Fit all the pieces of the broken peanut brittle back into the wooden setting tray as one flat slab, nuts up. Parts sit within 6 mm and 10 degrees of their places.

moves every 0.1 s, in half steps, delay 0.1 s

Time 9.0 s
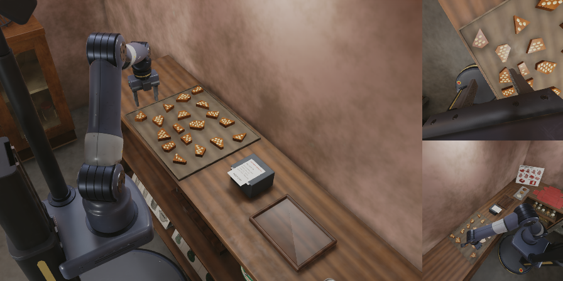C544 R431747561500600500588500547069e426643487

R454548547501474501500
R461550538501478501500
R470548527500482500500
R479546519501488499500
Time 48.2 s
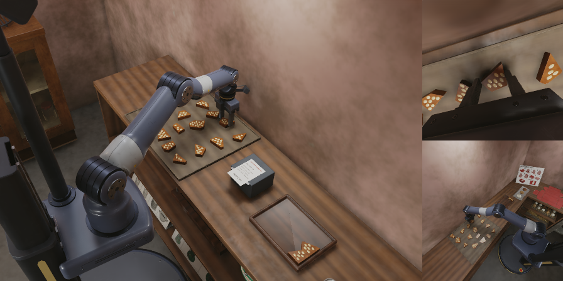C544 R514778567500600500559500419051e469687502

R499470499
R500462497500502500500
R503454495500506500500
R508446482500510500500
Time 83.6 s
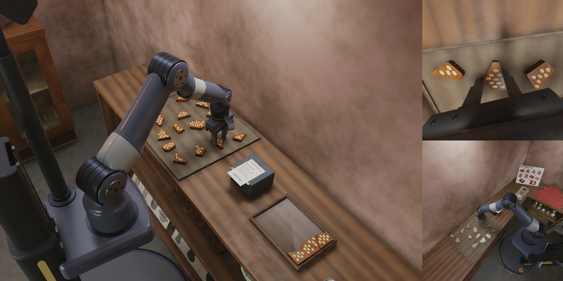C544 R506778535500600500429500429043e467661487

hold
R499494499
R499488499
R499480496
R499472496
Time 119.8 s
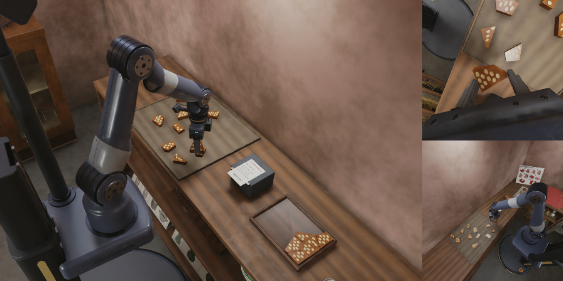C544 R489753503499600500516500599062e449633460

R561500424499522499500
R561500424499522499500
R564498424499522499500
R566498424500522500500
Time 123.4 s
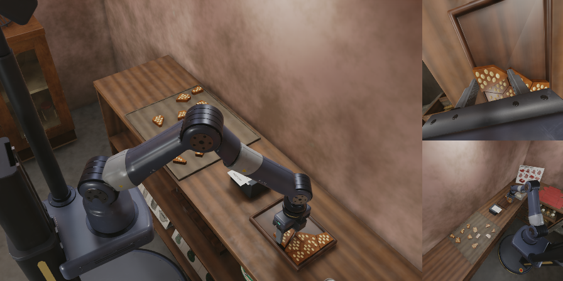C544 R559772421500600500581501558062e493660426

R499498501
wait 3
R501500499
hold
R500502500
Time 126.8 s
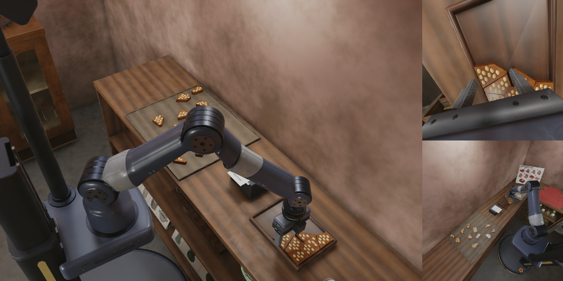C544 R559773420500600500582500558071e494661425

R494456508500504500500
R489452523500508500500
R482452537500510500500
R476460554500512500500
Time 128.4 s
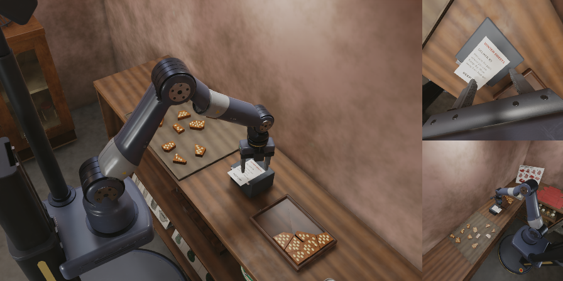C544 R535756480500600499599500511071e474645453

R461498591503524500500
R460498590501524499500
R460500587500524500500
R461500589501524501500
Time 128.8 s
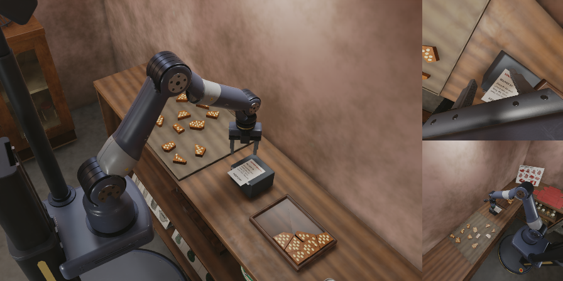C544 R526756501500600499600500492071e470646462

R461500594501524501500
R462500593500524500500
R463500587501522499500
R463498584501522499500
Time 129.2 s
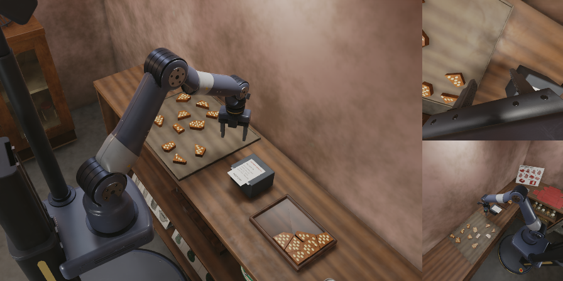C544 R518756521500600499597500474071e467649473

R463498582501522501500
R462498583501522501500
R463498584501522499500
R461500586501522499500
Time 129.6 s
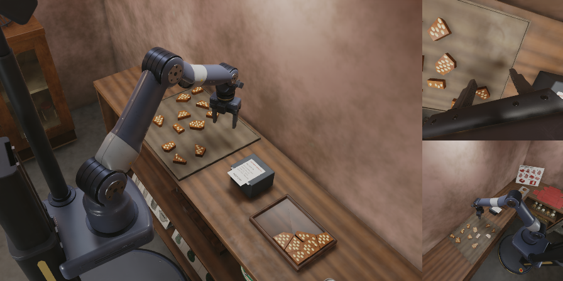C544 R510756540500600499591500458071e464654482

R463500587501520501500
R467500583501518501500
R467500580501516499500
R469504573501514499500
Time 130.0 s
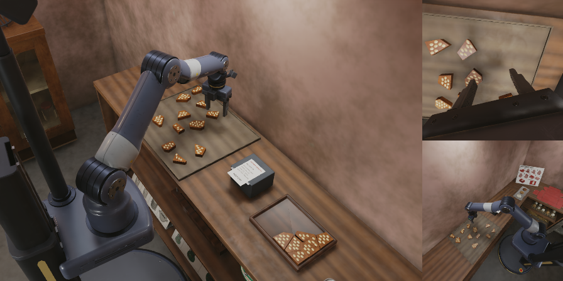C544 R502757559500600499583500445071e461662493

R474508564501512501500
R479510554501510501500
R481508544500508500500
R486510532501506499500
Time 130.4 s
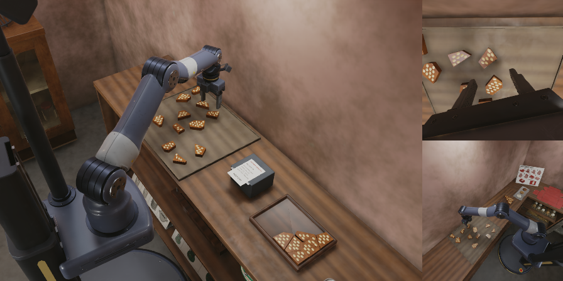C544 R497759573500600499578500437071e459673502

R492512521501504499500
R497510508500504500500
R499508501
R499502499
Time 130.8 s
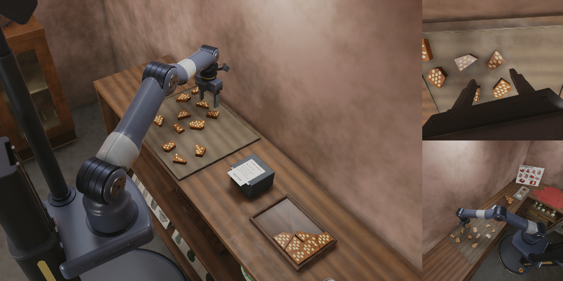C544 R495762578500600499576499435071e458679505

hold
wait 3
R502498496
hold
R499496496
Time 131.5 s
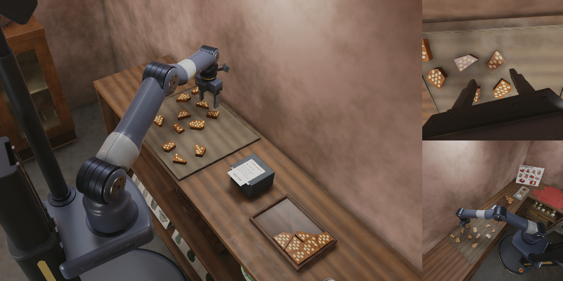C544 R495762578500600499576500435071e458679505

hold
hold
B500501500
B502510500
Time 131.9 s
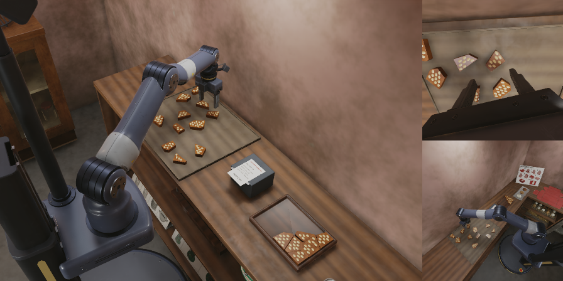C544 R495762577500600499576500435071e458679505

B505524500
B507536500
B507538500
B505528500
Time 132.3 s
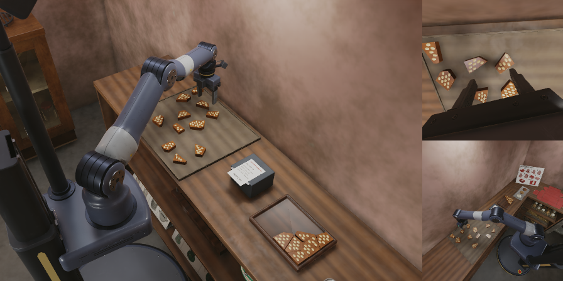C544 R492762586500600500576500435071e455679514

B502513500
hold
hold
hold
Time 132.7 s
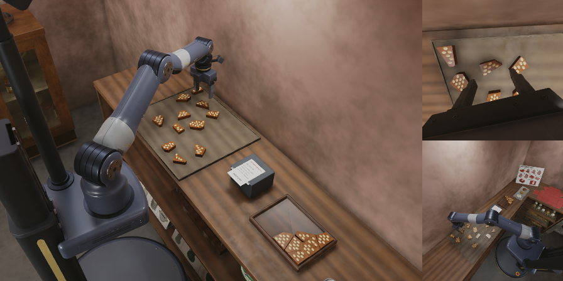C544 R490761593500600499576500435071e453678521

hold
hold
hold
R500502497
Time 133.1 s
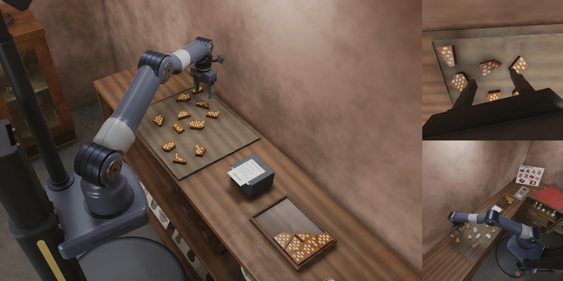C544 R489762594500600499576500435071e453679521

R499506499
R499514499
R497522500
R497528500
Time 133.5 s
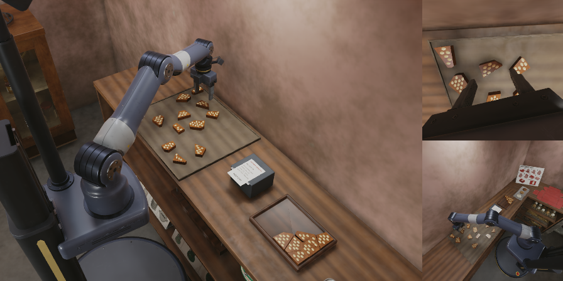C544 R489764594500600499576500435071e453680522

R497528500
R499522499
R500518500
R501516499
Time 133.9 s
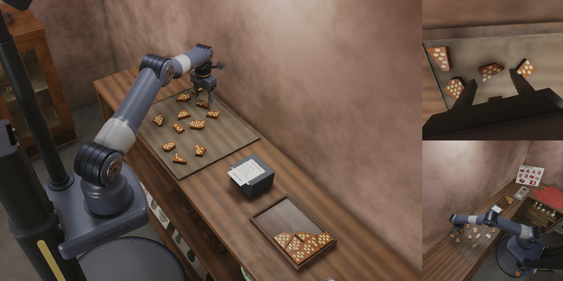C544 R489770594500600499576500435071e453683523

R500512497
R499508499
R499506499
hold
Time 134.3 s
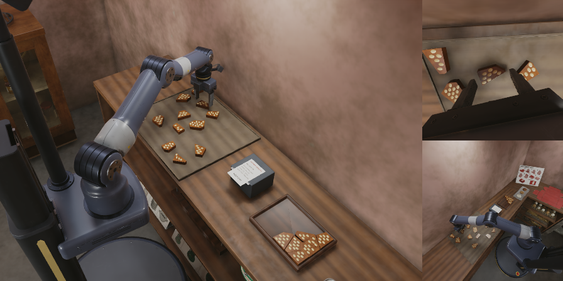C544 R489773594500600499576500435071e453685523

R500500497
hold
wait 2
R499500499
R497502497
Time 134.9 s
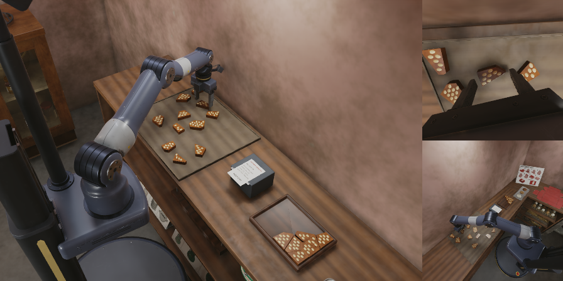C544 R489774594500600499576500435071e453685524

R497506497
R500510497
R500512497
R500510497
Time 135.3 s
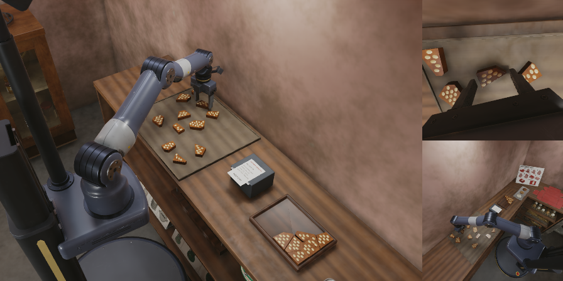C544 R489776594500600499576500435071e453686524

R499508499
R499504499
R500500497
R500498497500500500495
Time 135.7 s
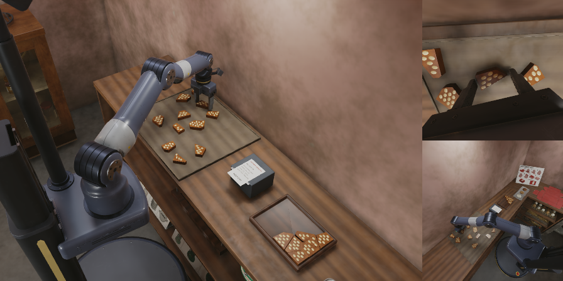C544 R489778594500600499576500435071e454687524

hold
R499498499500500500495
hold
R500498497500500500495
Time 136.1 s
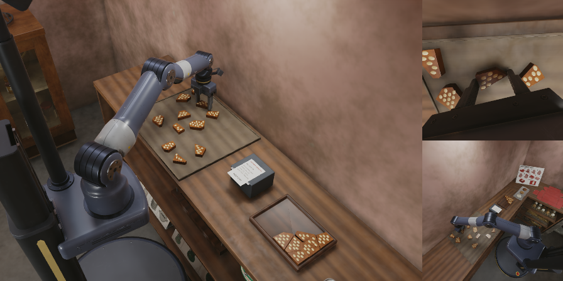C544 R489778594500600499576499435062e454688524

hold
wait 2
R499494499
R499488499
R499478499
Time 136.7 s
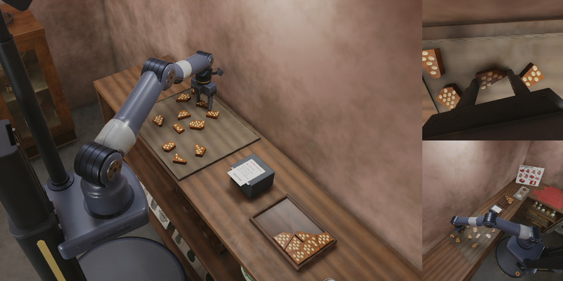C544 R489778594500600499576499435061e454688524

R501470499
R502460496500504500500
R505452490500508500500
R510446481500516500500
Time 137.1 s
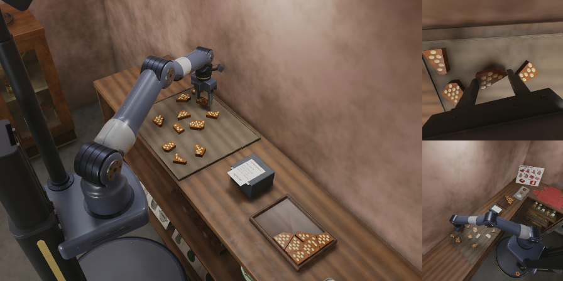C544 R490772594500600499575499434061e453685523

R517444468500524500500
R522448456500528500500
R525460448500530500500
R530468441500534500500
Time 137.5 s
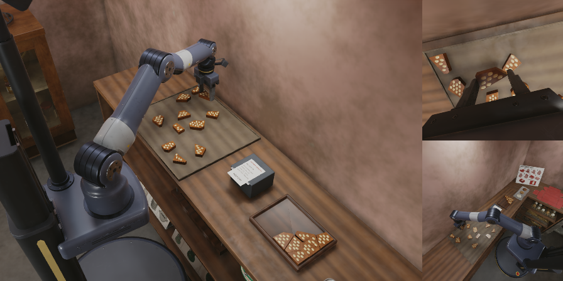C544 R493760588500600499563500423061e454674518

R533476438500536500500
R535484437500536500500
R535488437500536500500
R535490437500536500500
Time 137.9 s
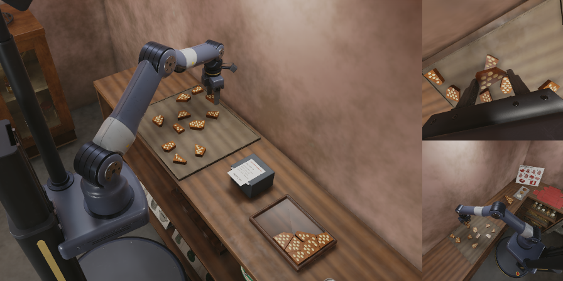C544 R500755575500600500540500408061e457665510

R534492440499534499500
R533492438499536499500
R532494439500536500500
R533494444500536500500
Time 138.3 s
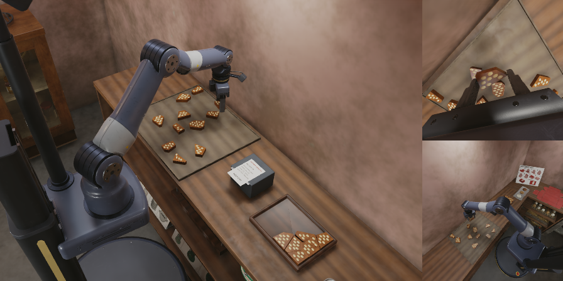C544 R508754562500600499514499401061e460659503

R533498447500534500500
R531496448500534500500
R530496446500536500500
R531496445499536499500
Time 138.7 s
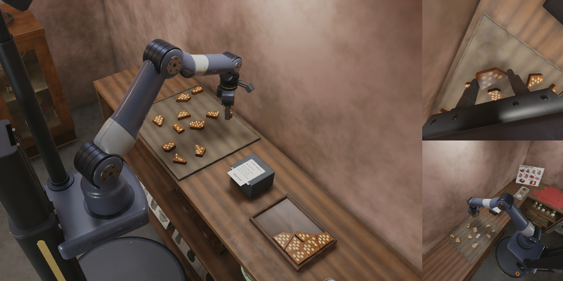C544 R515754550499600500487499401061e463656497

R531498445499536499500
R528498448501536499500
R530500446501536499500
R530500446500536500500
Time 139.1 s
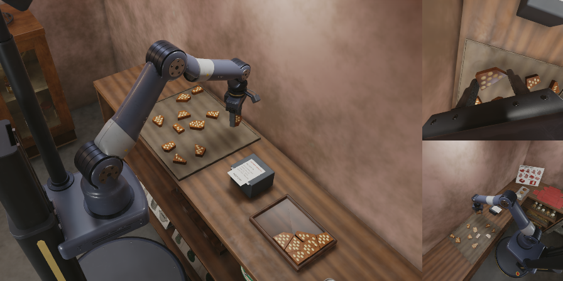C544 R522753539500600500459500409061e466654491

R530500446500534500500
R531498448499534499500
R532496449499536499500
R532496449500536500500
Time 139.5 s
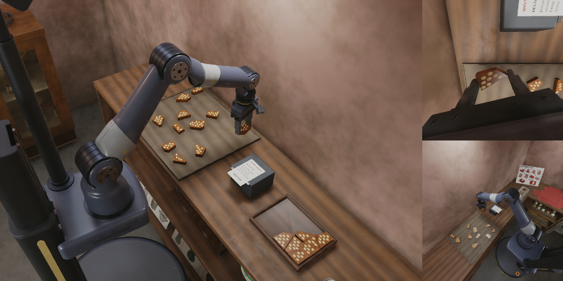C544 R529754527500600499436500423061e469653485

R531496448500536500500
R528498448500536500500
R524500449500534500500
R524502449499534499500
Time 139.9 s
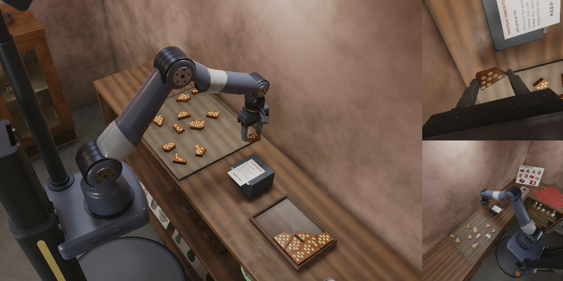C544 R536753516500600499417499444061e473653480

R525500450500536497500
R528498451501536499500
R528498451500536500500
R528498451500536500500
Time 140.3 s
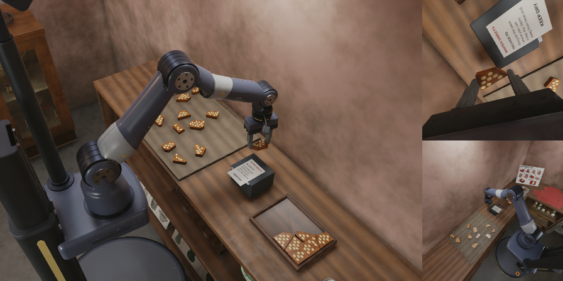C544 R542754505500600500405500468061e476653475

R525496450500534500500
R526496448500536500500
R527498449499536499500
R528498448499536499500
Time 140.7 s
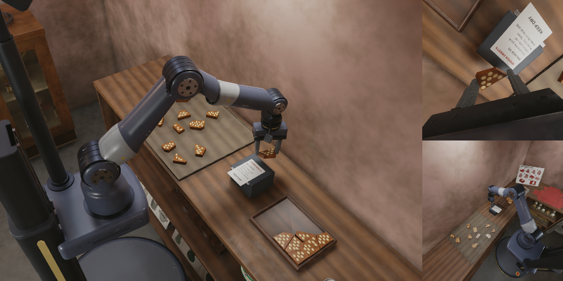C544 R549753494500600500400500495061e479654469

R528496448500536500500
R530496446500536500500
R531498445500534500500
R531496442499534499500
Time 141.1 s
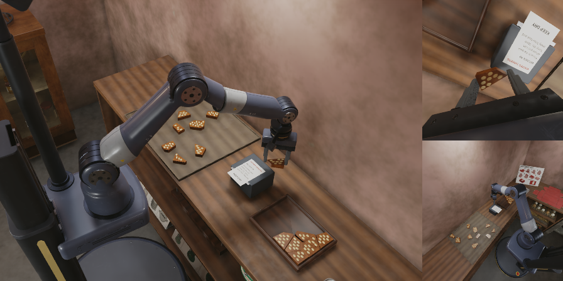C544 R555753483500600499403500523061e482656464

R531496442499536499500
R531496442500536500500
R533496441501536499500
R533496441500536497500
